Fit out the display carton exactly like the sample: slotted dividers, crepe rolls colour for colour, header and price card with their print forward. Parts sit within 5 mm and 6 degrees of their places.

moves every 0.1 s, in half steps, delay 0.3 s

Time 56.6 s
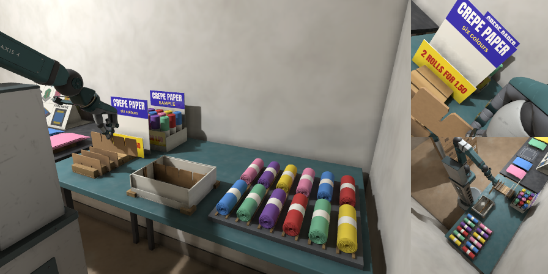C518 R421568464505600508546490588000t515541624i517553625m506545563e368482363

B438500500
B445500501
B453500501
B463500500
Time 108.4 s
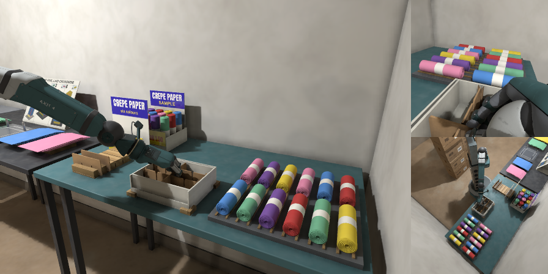C518 R477592443534580550586495450000t516541624i522552625m505554625e355513419

hold
Rt502514495i498490496m500495498
Rt501505498i499497498m500498499
Rt500499500i500501500m500501500
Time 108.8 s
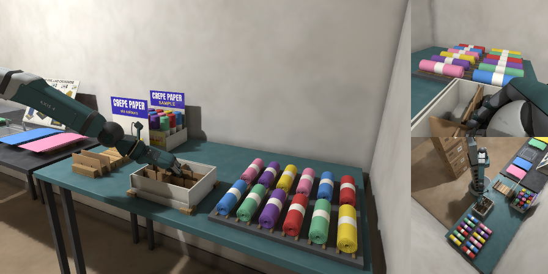C518 R477592443534580550586495450000t516541624i522552625m505554625e355513419

Rt500497500i501503500m500503500
Rt500495500i501505500m500505500
hold
Ri500503500
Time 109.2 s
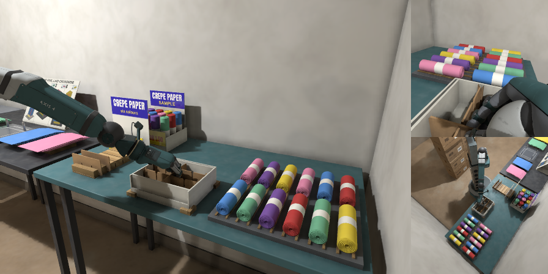C518 R477592443534580550586495450000t516539624i522553625m505554625e355513419

Rt499498500i499502500
Rm500501500
Ri499502500
R500498500
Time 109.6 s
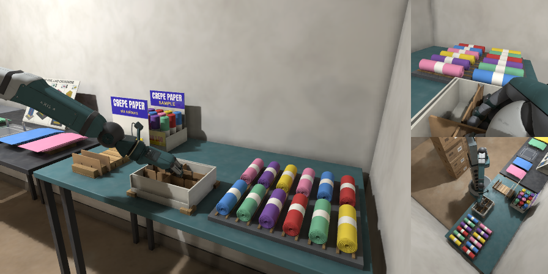C518 R477593443534580550586495450009t516535624i523558625m505559625e355513419

R500492500
R500482500
R498472499
R497464501
R500460500
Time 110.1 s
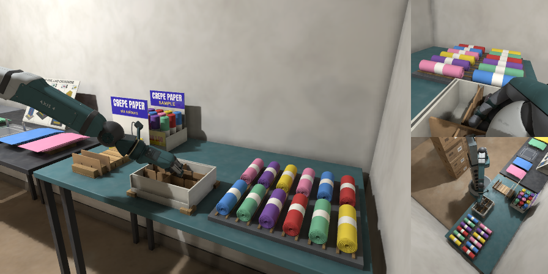C518 R477592443534580550586495450011t515534624i522560625m505560625e355513419

R500462500
R500470500
R500478500
R502488501
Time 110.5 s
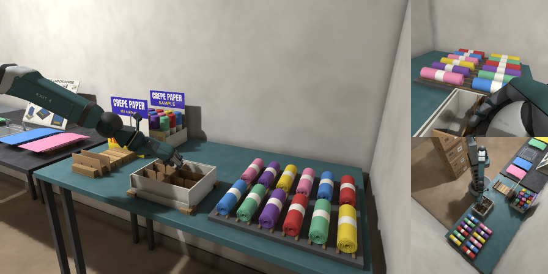C518 R477584443534580550586495450011t515534624i522560625m505560625e353510419

hold
hold
hold
R485492505495496504500
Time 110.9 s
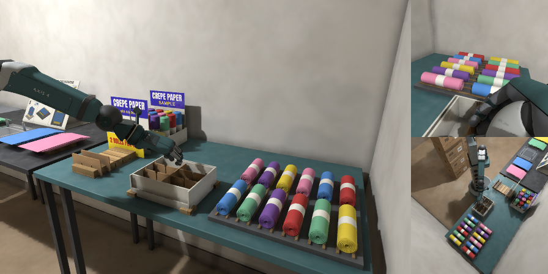C518 R477580443534580550586495450011t515534624i522560625m505560625e352509419

R470482512492492509500
R452466523487488514500
R442460528484484519500
R440462532483480518500
R442470531483480518500
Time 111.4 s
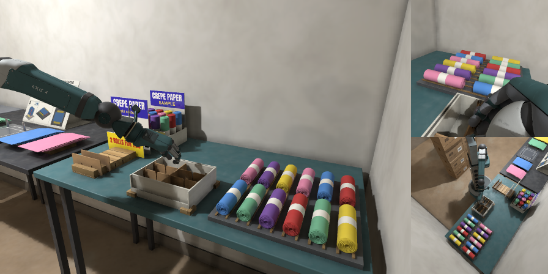C518 R474579444531582549588496452011t515534624i522560625m505560625e350507419

R447478532483478518500
R450482531483478518500
R452488530484476516500
R454490531483476513500
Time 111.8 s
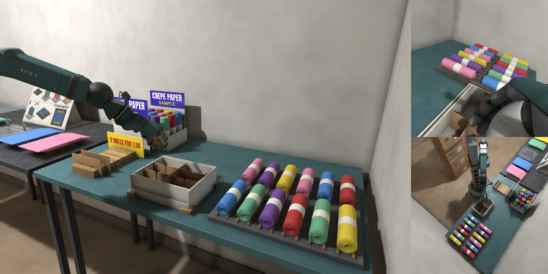C518 R461572450514590542593502464011t515534624i522560625m505560625e342500420

R456494528485476514500
R456496528485476514500
R458496529486474513500
R458496529486474513500
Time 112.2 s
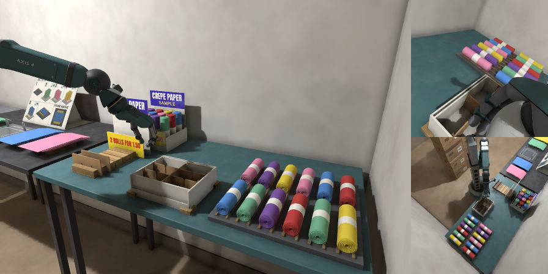C518 R450569455498595531598509480011t515534624i522560625m505560625e338498422

R459498527486474513500
R459498527486474513500
R459498527487474514500
R459496527487474514500
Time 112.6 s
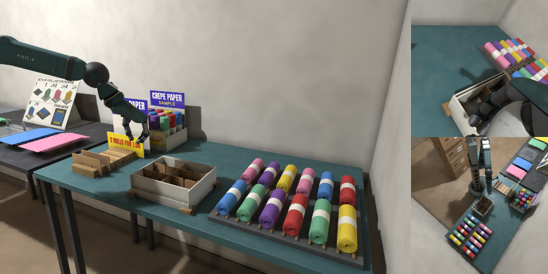C518 R441568460485597519599516496011t515534624i522560625m505560625e336497424

R462498526488474512500
R461500528488474512500
R461500528488472512500
R462500529488472512500
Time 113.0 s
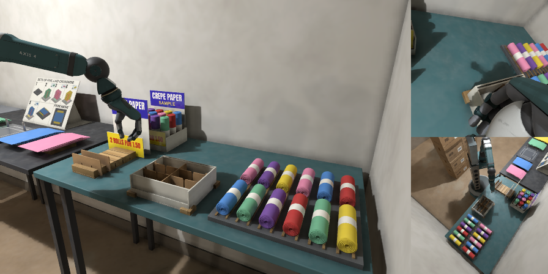C518 R432568465474596506596526513011t515534624i522560625m505560625e335497426

R461500528488472512500
R459498527490474513500
R458498524490474513500
R458498524490472513500
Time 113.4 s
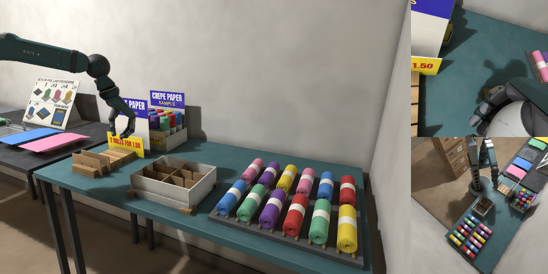C518 R424568470466594492589535529011t515534624i522560625m505560625e335497429

R458498524491472511500
R460498525491472511500
R460498525490472513500
R462498526490472513500
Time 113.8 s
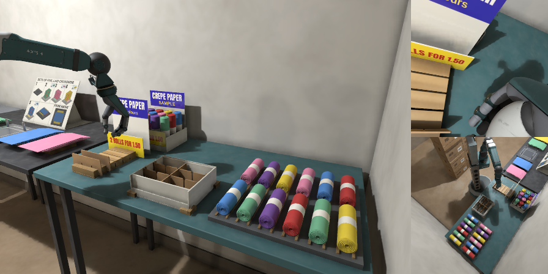C518 R415567474461589478579545543011t515534624i522560625m505560625e334497432

R462498526491472511500
R461498523493474512500
R469498517495480509500
R481498512496486507500
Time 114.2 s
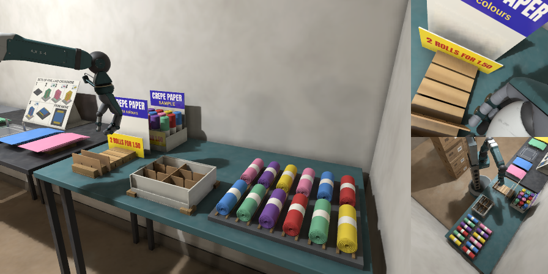C518 R406567479460584464564554554011t515534624i522560625m505560625e334498436

R490498506498492503500
hold
hold
hold
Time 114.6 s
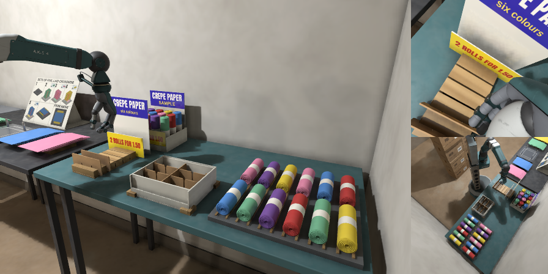C518 R400566482461580454552560561011t515534624i522560625m505560625e333499439

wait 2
R500500500 B499500502
R502500501500502500500 B498500503
R501500503 B497500505
B497500505
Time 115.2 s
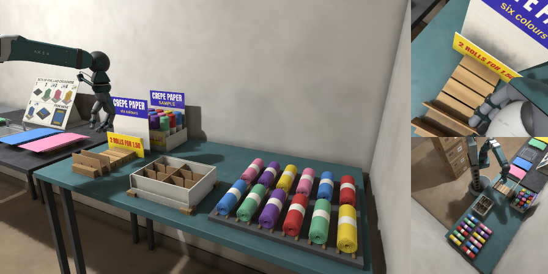C518 R399566483462580453551560562011t515534624i522560625m505560625e333499439

B497500506
R503500499500502500500 B496500507
B495500509
R503500499500504500500 B495500509
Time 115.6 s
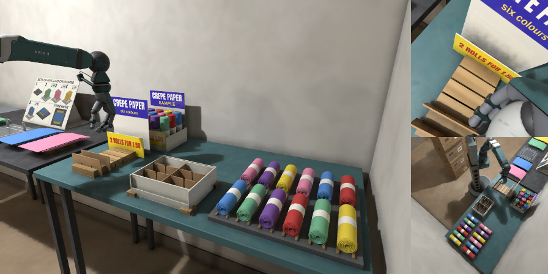C518 R399566483462580453550560562011t515534624i522560625m505560625e333499439

R503500499 B495500510
R506500499500504500500 B494500511
R507500497500504500500 B493500512
R507500497500504500500 B492500513
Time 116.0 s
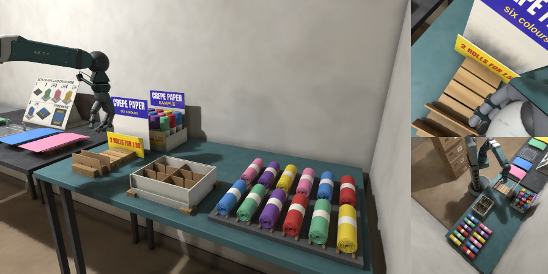C518 R398566484462580453550560562011t515534624i522560625m505560625e334499438

R507500497500504500500 B492500514
R508500496500504500500 B492500514
R508500496500506500500 B491500515
R510500497500506500500 B491500516
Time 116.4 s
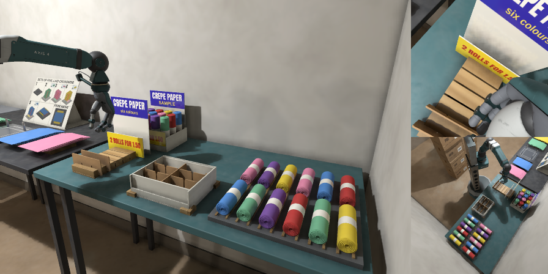C518 R398566485462580453550560562011t515534624i522560625m505560625e334500437

R511500495500506500500 B490500517
R511500496500506500500 B490500518
R509500494500506500500 B489500519
R509500495500506500500 B489500519
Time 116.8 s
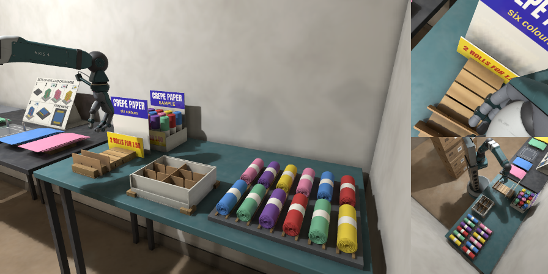C518 R397566485462580452549561563011t515534624i522560625m505560625e335501435

R512500494500508500500 B489500520
R514500493500508500500 B489500521
R511500493500508500500 B488500522
R512498492500508500500 B487500522
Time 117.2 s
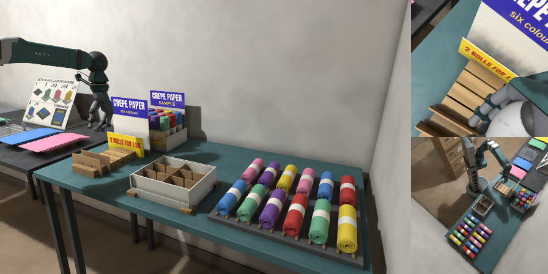C518 R396566485463580452549561563011t515534624i522560625m505560625e337501433

R515498492500508500500 B487500522
R515500492500508500500 B487500523
R513502493500508500500 B487500524
R514500492500510500500 B486500524
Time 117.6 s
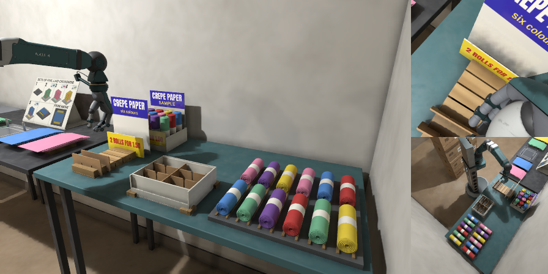C518 R396566486463580452549561563011t515534624i522560625m505560625e338502431

R516500490500510500500 B486500524
R516500491500510500500 B486500525
R516500491500508500500 B486500526
R516500491500508500500 B485500526
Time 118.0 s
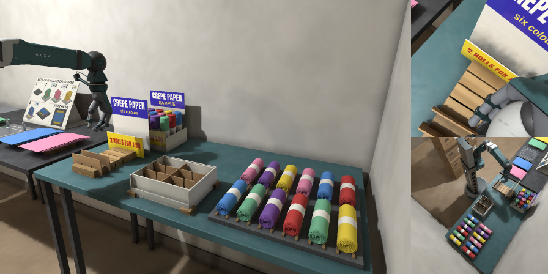C518 R395566486463579452548561563011t515534624i522560625m505560625e340503428

R518500490500510500500 B485500526
R518500491500510500500 B485500526
R517500489500510500500 B485500526
R517500490500510500500 B485499526
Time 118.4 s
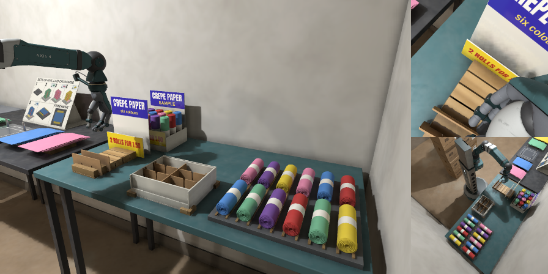C518 R395566486463579451548561563011t515534624i522560625m505560625e342504426

R519498489500510500500 B485499526
R518500490500510500500 B485499526
R520500490500512500500 B485499525
R519500488500512500500 B485499526
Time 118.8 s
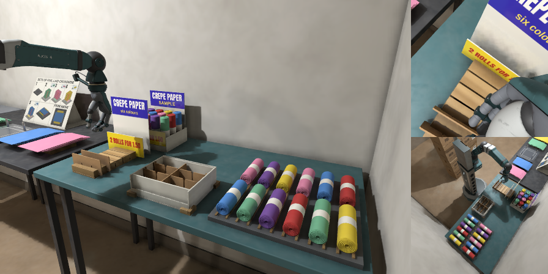C518 R394566486463579451548561563011t515534624i522560625m505560625e345505423

R519500489500510500500 B485499525
R519500489500510500500 B485499525
R519500489500510500500 B485499525
R519500488500510500500 B485499525
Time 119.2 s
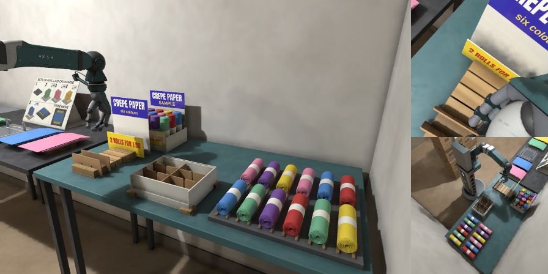C518 R394566486463579452548561563011t515534624i522560625m505560625e348505420

R519500488500510500500 B486499525
R519500489500510500500 B486499524
R517500490500510500500 B486499524
R519500489500510500500 B486499524
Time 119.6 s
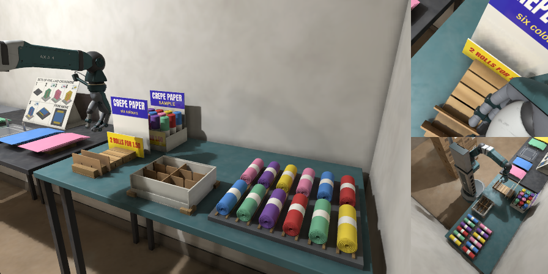C518 R394566485463579451548561563011t515534624i522560625m505560625e351506418

R520500490500510500500 B486499524
R518500491500510500500 B486499523
R517498489500510500500 B486500523
R518498490502510499500 B487500522
